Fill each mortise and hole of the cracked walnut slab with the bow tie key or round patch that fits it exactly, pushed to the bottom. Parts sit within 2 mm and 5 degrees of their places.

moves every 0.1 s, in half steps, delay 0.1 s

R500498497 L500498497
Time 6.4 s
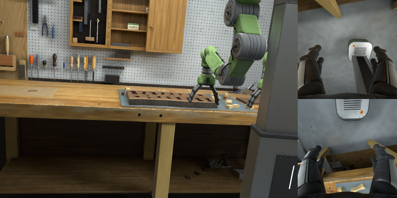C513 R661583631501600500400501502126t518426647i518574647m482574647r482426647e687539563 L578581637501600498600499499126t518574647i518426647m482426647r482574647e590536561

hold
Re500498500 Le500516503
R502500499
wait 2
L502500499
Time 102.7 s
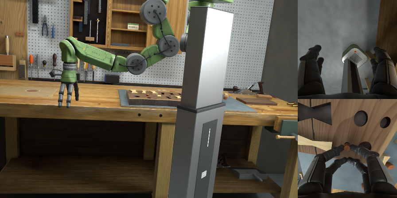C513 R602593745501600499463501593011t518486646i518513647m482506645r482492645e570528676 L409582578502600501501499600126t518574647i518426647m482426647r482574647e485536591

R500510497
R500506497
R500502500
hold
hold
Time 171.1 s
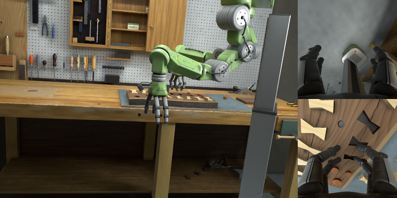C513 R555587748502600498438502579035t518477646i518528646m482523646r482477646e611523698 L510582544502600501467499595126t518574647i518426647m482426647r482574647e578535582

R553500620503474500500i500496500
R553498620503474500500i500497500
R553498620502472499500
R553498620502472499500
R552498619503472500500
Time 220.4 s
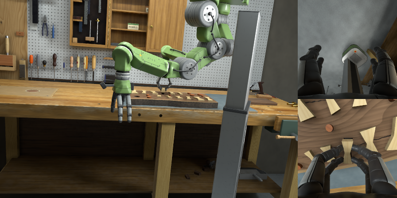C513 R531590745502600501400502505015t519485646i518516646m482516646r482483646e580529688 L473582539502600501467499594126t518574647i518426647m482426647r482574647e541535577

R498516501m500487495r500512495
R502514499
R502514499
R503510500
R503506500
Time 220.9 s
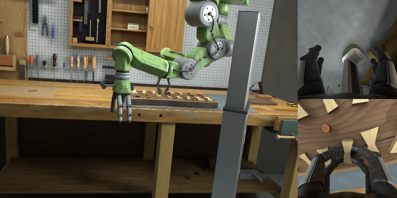C513 R530594745502600501400502505015t519485646i518516646m482516646r482483646e580531689 L473582539502600501467499594126t518574647i518426647m482426647r482574647e541535577

hold
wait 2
R502500499t500504499i500494498m500493498r500506498
R502502499t500499500i500499500m500499500r500501500
Ri500501500m500501500r500499500
Rt500499500i500502500m500502500r500499500
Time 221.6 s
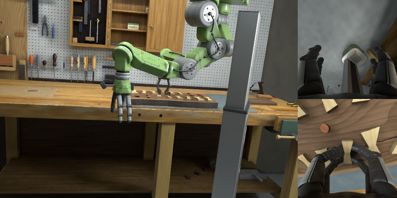C513 R530595745502600501400502505016t519484647i518516646m482517646r482482646e580531689 L473582539502600501467499594126t518574647i518426647m482426647r482574647e541535577

Rt500498500i500503500m500502500r500498500
Rt500497500i500503500m500503500r500498500
Rt500493500i500507500m500506500r500495500
Rt500492500i500507500m500508500r500495500
Rt500493500i500507501m500507500
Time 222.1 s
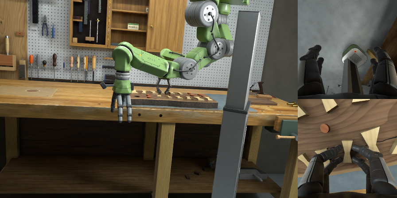C513 R530595745502600501400502505026t519479646i518521646m482521646r482478646e580531689 L473582539502600501467499594126t518574647i518426647m482426647r482574647e541535577

Rt500498500i500505501m500505500
R503492500t500501500i500504501m500504501e500504500
R503484500t500502500m500500501e500500500
R503476500i500499500m500497500r500501500e500496500
R500474500t500499500i500499500m500498500r500499500
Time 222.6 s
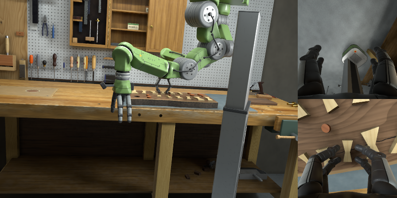C513 R530593745502600501400502505035t519476646i518527647m482527647r482475646e580531689 L473582539502600501467499594126t518574647i518426647m482426647r482574647e541535577

R495474507m500499500
R487476516i500499500r500499500
R470482533
R452488549
R435490566
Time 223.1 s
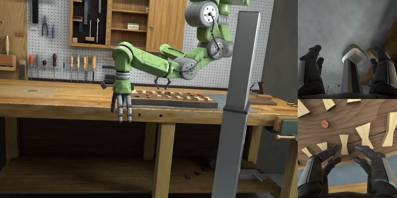C513 R527588749502600501400502505035t519475646i518525647m482526647r482475646e576529693 L474582539502600501467499594126t518574647i518426647m482426647r482574647e541535577

R426496576
R421502580
R423506579
R431510570
R443512557
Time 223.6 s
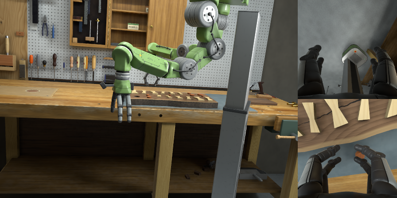C513 R505588771503600499400503505034t519475646i518525647m482526647r482475646e553519718 L473582539502600501467499594126t518574647i518426647m482426647r482574647e541535577

R460514539
R478514524
R492510509
hold
hold
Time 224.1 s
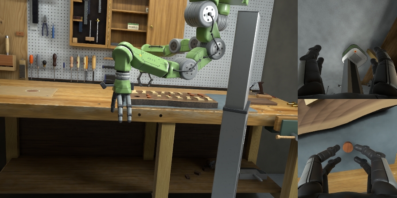C513 R497592779502600500400502505034t519475646i518525647m482526647r482475646e547515725 L473582539502600501467499594126t518574647i518426647m482426647r482574647e541535577

hold
R500518500e494492505
R500538500
R502542499
R502536499t500502500i500497500m500497500r500502500
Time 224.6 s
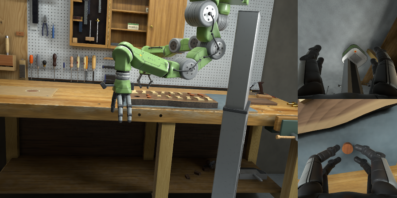C513 R497596779502600500400502505034t519475646i518525647m482526647r482475646e546515726 L473582539502600501467499594126t518574647i518426647m482426647r482574647e541535577

R502526499t500503499i500495499m500495499r500504499
R503516497t500506498i500490497m500490497r500509497
R502508499t500504500i500496500m500496500r500504500
R502504499i500497501m500497501r500502501
R503502497t500502502i500498502m500498502r500501502
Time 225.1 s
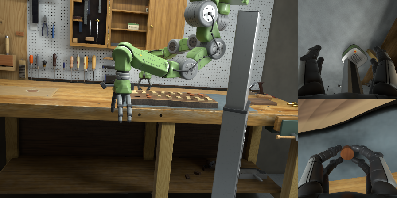C513 R497603780502600500400502505022t519480646i518518646m482518646r482481645e545516727 L474582539502600501467499594126t518574647i518426647m482426647r482574647e541535577

Rt500503501i500496501m500496501r500503501
Rt500505500i500495500m500495500r500504500
Rt500506500i500494500m500494500r500505500
R502494499t500502499i500496498m500496498r500503499
R502488499t500505498i500491496m500491496r500508497
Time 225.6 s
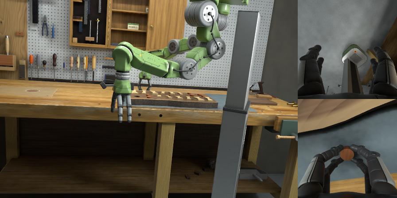C513 R497603779502600501400502505015t519484647i518515648m482515648r482483647e545516727 L473582539502600501467499594126t518574647i518426647m482426647r482574647e541535577

R503470497t500508496i500487494m500487494r500513495
R503452497t500510496i500487495m500487495r500514495
R502442499r500513495
R502444499
R502464499t499507497i500488495m500488495
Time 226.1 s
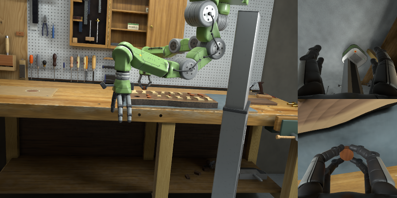C513 R497593780502600501400502505010t520487646i518512646m482513646r482484646e547514725 L473582539502600501467499594126t518574647i518426647m482426647r482574647e541535577

R503488497
R502498499
hold
R502496496
R500490479e505514485
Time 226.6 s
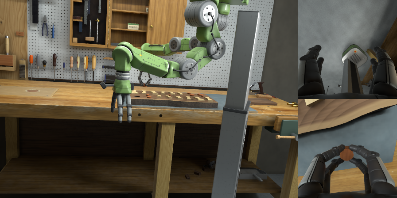C513 R497590780502600501400502505008t520488645i518512646m482511646r482484646e547513725 L473582539502600501467499594126t518574647i518426647m482426647r482574647e541535577

R498486457e510526468
R495488433e514530454
R493492414
R489494398500498500500
R489496388
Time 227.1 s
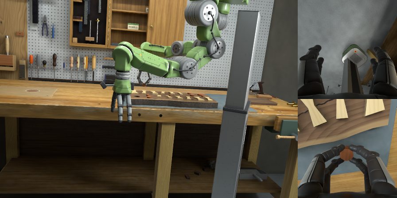C513 R495587766502600501400502505009t520487645i518512646m482512646r482484646e550519714 L474582539502600501467499594126t518574647i518426647m482426647r482574647e541534577

R489498386499498498500
R489500386
R486500385497498500500
R486502385497498500500
R486502388
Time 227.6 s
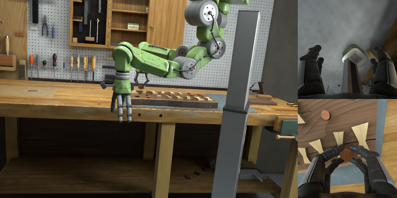C513 R491587732501600502400501503009t520487645i518512646m482512646r482484646e557524694 L473582539502600501467499594126t518574647i518426647m482426647r482574647e541534577

R489504391499498498500
R488506403
R491510418497498500500
R493512443
R497512466
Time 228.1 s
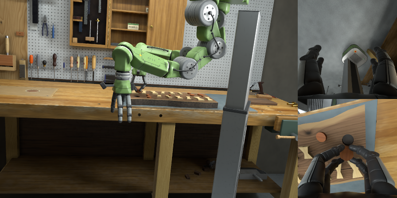C513 R487589707502600501400502501009t520487645i518512646m482512646r482484646e559524685 L473583539502600501467499594126t518574647i518426647m482426647r482574647e541534577

R500506484
hold
hold
hold
hold
hold
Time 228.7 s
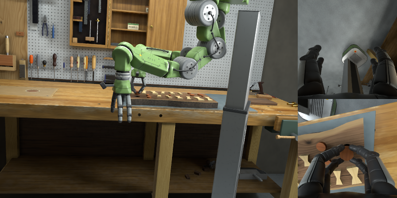C513 R487590703502600501400502501009t520487645i518512646m482512646r482484646e560525685 L473582539502600501467499594126t518574647i518426647m482426647r482574647e541534577

hold
R503500503
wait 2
R503498500
hold
R501506502
R500516500
R500518500
